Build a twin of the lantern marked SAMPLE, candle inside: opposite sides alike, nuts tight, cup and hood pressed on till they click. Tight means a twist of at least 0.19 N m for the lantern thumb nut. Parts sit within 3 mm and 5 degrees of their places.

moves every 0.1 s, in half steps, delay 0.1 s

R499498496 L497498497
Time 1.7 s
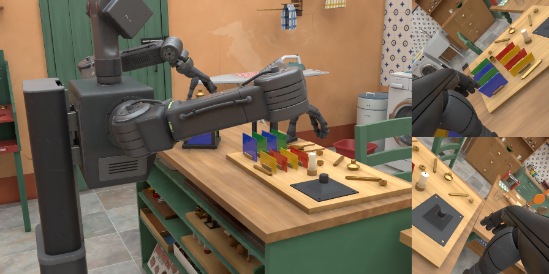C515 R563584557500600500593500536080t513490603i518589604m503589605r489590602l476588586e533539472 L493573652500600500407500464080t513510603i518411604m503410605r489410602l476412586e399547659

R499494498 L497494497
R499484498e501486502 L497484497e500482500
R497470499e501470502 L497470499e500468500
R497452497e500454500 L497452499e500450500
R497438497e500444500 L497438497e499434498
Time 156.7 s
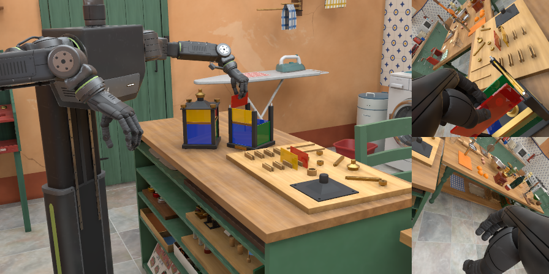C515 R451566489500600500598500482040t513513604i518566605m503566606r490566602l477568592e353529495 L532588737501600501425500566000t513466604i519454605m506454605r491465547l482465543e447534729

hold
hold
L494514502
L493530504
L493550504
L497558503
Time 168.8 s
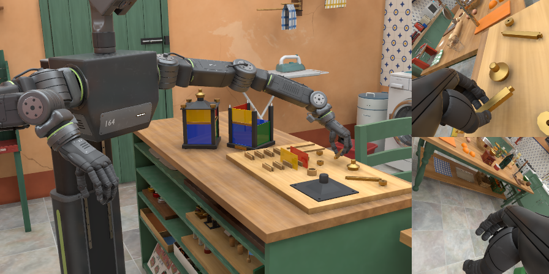C515 R441585464500600500594500467040t513513604i518566605m503566606r490566602l477568592e346548486 L615626651500600499415500552008t513469603i520449605m505448604r491465547l482465543e528556664

L484482522
L472466543
L453446570500502500500
L438432589500504500500
L426426602500506500500
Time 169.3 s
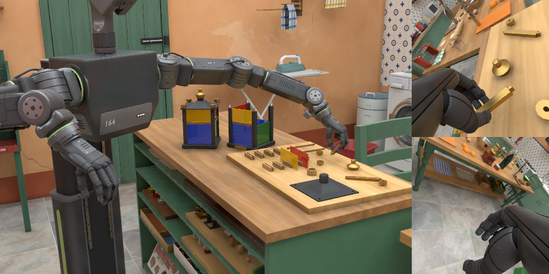C515 R441585464500600500594500467040t513513604i518566605m503566606r490566602l477568592e346548486 L612623657500600500415500552008t513469603i520449605m505448604r491465547l482465543e524552671

L419426606500508500500
L415426607500508500500
L410428607498508501500
L406430606499508503500
L401430603499508503500
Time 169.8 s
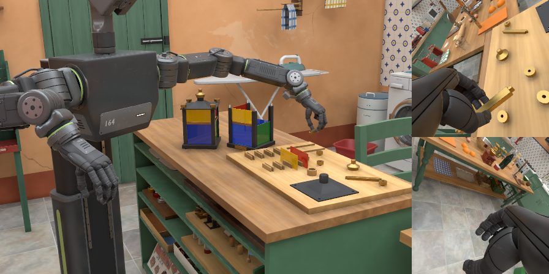C515 R441585464500600500594500467040t513513604i518566605m503566606r490566602l477568592e346548486 L597608677501600500417501556008t513469603i520449605m505448604r491465547l482465543e507546688

L400428601499508503500
L400428601498508501500
L400430599500510500500
L396436596500510500500
L391444594501510502500
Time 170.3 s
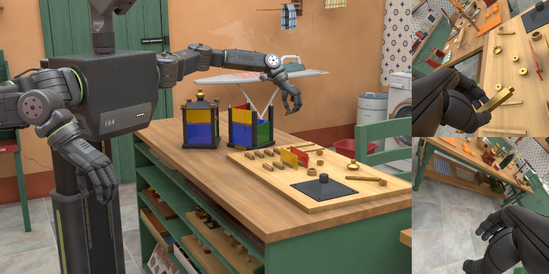C515 R441585464500600500594500467040t513513604i518566605m503566606r490566602l477568592e346548485 L577595698500600499420501560008t513469603i520449605m505448604r491465547l482465543e489541698

L389452592499508503500
L398470581499506503500
L414490565
L444514541500504500500
L471530522
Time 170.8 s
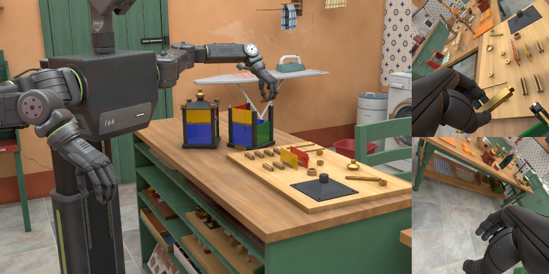C515 R441585465500600500594500467040t513513604i518566605m503566606r490566602l477568592e346548485 L556587716500600499423500564008t513469603i520449605m505448604r491465547l482465543e473541702

L490528507
L497518503t502491497i499506498m501504499r500499499
hold
hold
hold
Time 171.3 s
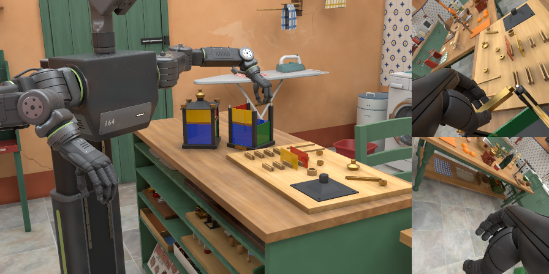C515 R441585465500600500594500467040t513513604i518566605m503566606r490566602l477568592e346548485 L554591718500600499424501565008t513469603i520449605m506448605r491464547l482465543e472542702

hold
hold
L499498498
L501500497
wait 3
L499502498
L500504500502502499500
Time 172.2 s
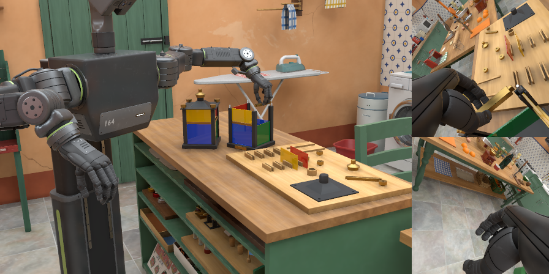C515 R441585464500600500594500467040t513513604i518566605m503566606r490566602l477568592e346548485 L554591718500600499424500565008t513469603i520449605m506448605r491464547l482465543e473543702

L500508500
L500508500
L499506498
hold
L497500499
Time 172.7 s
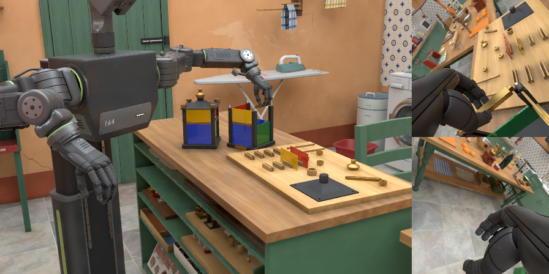C515 R441585465500600500594500467040t513513604i518566605m503566606r490566602l477568592e346548485 L554593718500600500425500566008t513469603i520449605m506448605r491464547l482465543e473543702

hold
hold
L497506499
L497512499
L497516499e497500499
L498514501
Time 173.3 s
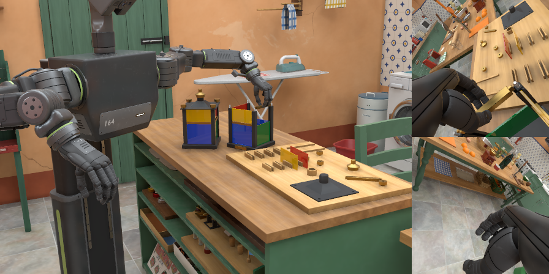C515 R441585464500600500594500467040t513513604i518566605m503566606r490566602l477568592e346548485 L554595718500600500425500566008t513469603i520449605m506448605r491464547l482465543e473544702

L498510501
hold
hold
L497498499
hold
Lm499505498
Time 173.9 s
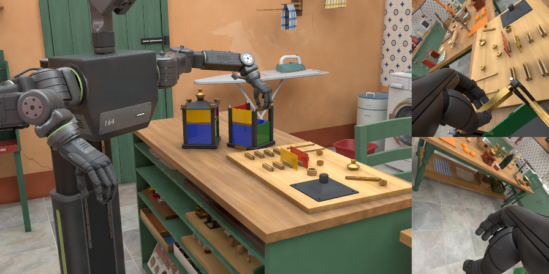C515 R441585464500600500594500467040t513513604i518566605m503566606r490566602l477568592e346548485 L554597718500600500425500566008t513469603i520449605m506448605r491464547l482465543e473544702

L499506498
L500520500
L500540500
L500558500
L499562498
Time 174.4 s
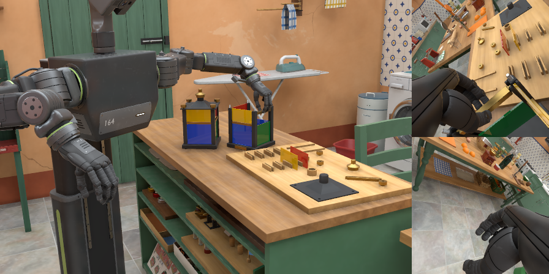C515 R441585464500600500594500467040t513513604i518566605m503566606r490566602l477568592e346548485 L554602718500600500425500566008t513469603i520449605m505449604r491464547l482465543e474546702

L499552498
L497540499
L497528499
L497520499
hold
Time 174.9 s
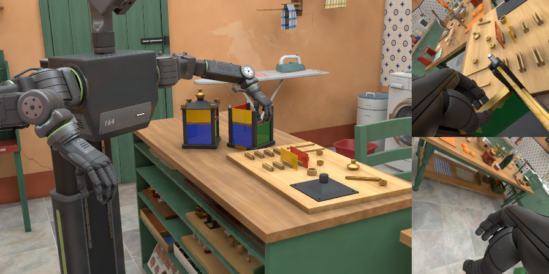C515 R441585465500600500594500467040t513513604i518566605m503566606r490566602l477568592e346548485 L554610718500600500425500566008t513469603i520449605m505449604r491464547l482465543e475550702

hold
hold
Lt501493498i499505499m500503499
L500498500t500497500i500502500m500501500
L500496500t500501500i500499500m500499500
L501492497t500501500i500498500
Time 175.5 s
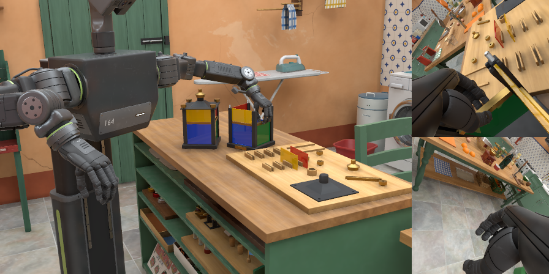C515 R441585464500600500594500467040t513513604i518566605m503566606r490566602l477568592e346548485 L554611718500600500425500566009t513470604i520449606m505448605r491464547l482465543e475551702

L506472487t500502500i500498500m500498500
L518454471500496500500t500499500i500501500m500501500
L537452438500482500500t500501500i500498500m500498500
L556464406500462500500t500504500i500496500m500496500r500500501l500501502e498448501
L570486377500444500500t500506501r500502505l500501503e511432496
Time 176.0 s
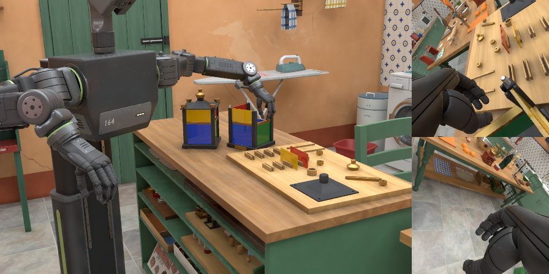C515 R441585465500600500594500467040t513513604i518566605m503566606r490566602l477568592e346548485 L558605712500600501421500562012t513472604i520447605m505447605r491464547l482465543e474547702

L574504363499436498500t500505501i500497500r500501504e534414487
L564514366499436496500t500504501m500498501r500502504l501502503e553406477
L550518375499440496500t500502500r500502503l501502503
L539520385497446497500r500501503e587398449
L530522390495452497500e585428450
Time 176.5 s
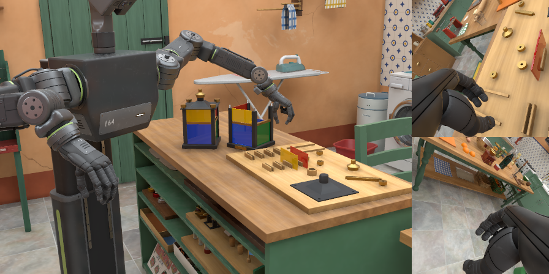C515 R441585464500600500594500467040t513513604i518566605m503566606r490566602l477568592e346548485 L571606688499600502403499523023t513478605i520443605m505442605r491467553l482468548e481530699

L525524393495458497500e567474466
L523524400495458497500r500500501l500499501
L523524396497450497500r500500501
L523526383499440496500
L522524379501442496500
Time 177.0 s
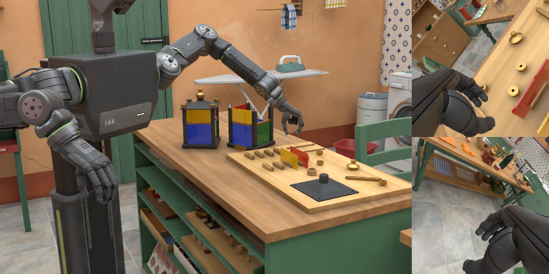C515 R441585464500600500594500467040t513513604i518566605m503566606r490566602l477568592e346548485 L576611667498600500400498491023t513478604i520443605m505442606r491467555l482467550e495525693

L519520389501452496500
L512514420501468496500t500501500
hold
L499502484
hold
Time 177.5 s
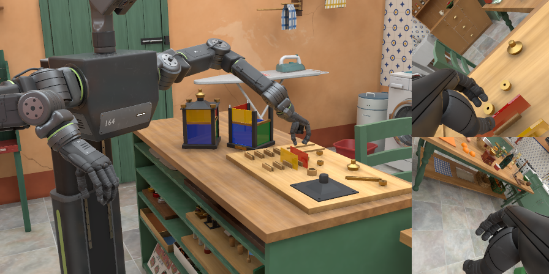C515 R441585464500600500594500467040t513513604i518566605m503566606r490566602l477568592e346548486 L579615649501600500406501465024t513479604i520443605m505442606r491467555l482467550e507538688

hold
hold
hold
hold
L499500503
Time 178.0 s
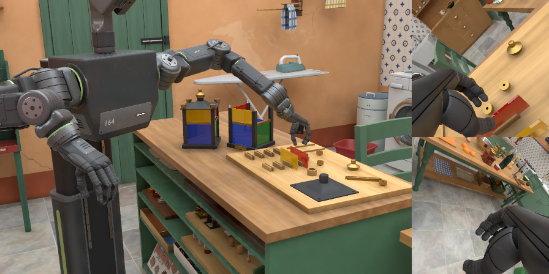C515 R441585464500600500594500467040t513513604i518566605m503566606r490566602l477568592e346548485 L579615649501600500406501465024t513479604i520443605m505442606r491467555l482467550e507538688

hold
hold
hold
L496520501
L497540503498498501500t500497500i500503500m500503500
L497556503i500502500m500502500
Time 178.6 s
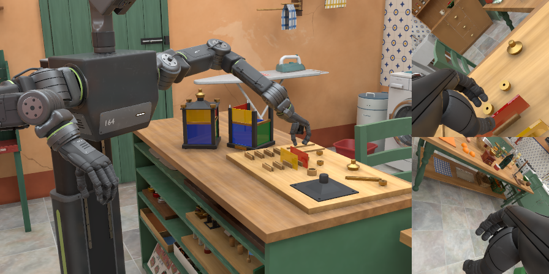C515 R441585464500600500594500467040t513513604i518566605m503566606r490566602l477568592e346548485 L579617649501600500406501465024t513479604i520443605m505442606r491467555l482467550e508539688

L497556503500498500500t500492498i500504499m500504498r500499499l500500499
L496540501t500499500i500501500m500501500r500500501l500500501
L498520501t500497499i500502499m500502499r500499500l501500500
Lt500502501i500501501m500501501r500500501l500500501
Lt500499500i500501500m500501500
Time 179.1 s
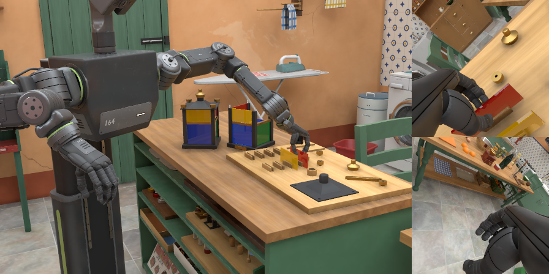C515 R441585464500600500594500467040t513513604i518566605m503566606r490566602l477568592e346548486 L579625649500600500407500464016t513474604i520446605m505446605r491466555l482467550e510542686

Lt500495499i500502499m500502499r500500499l500500499
Lt500497500i500504500m500504500r501500500l501500500
Lt500497501r500500501
Li500503501m500503501r500500501
Lt500497500i500505500m500504500
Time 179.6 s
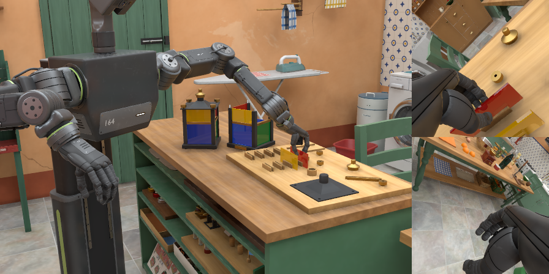C515 R441585464500600500594500467040t513513604i518566605m503566606r490566602l477568592e346548486 L579625649500600500407500464009t513471604i520450605m505449605r492466555l482467550e510542686

Lt500495500i500506500m500505500
Lt500495500i500506500m500505500
Lt500497500m500505500
Lt500496498i499503498m500501499r500500499
Lt501491497i499505498m500502498r500500498l500500498
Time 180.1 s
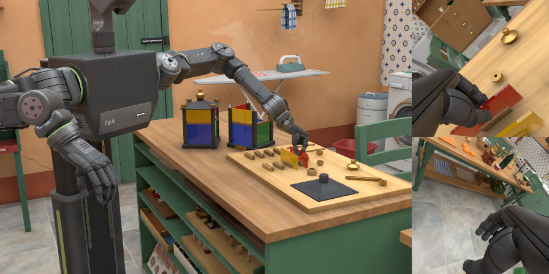C515 R441585464500600500594500467040t513513604i518566605m503566606r490566602l477568592e346548486 L579625649500600500407500464001t513469605i520455606m505455606r492466556l483467550e510542686

Lt501486495i498506497m500504497r500500497
Lt501487495l500500498
Li498508497m499506497r500500498l501500498
Lr500500498
Lr500500498l500500498
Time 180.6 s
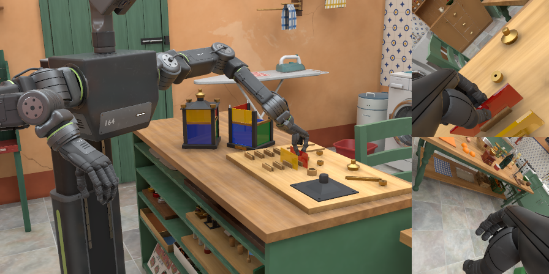C515 R441585464500600500594500467040t513513604i518566605m503566606r490566602l477568592e346548486 L579625649500600500407500464000t513467604i520455606m506455605r492466553l483467548e510542686

hold
Li498507497m500505498r500500498l500500498
hold
L498492501r500500498l500499498
L497480499
L496464499
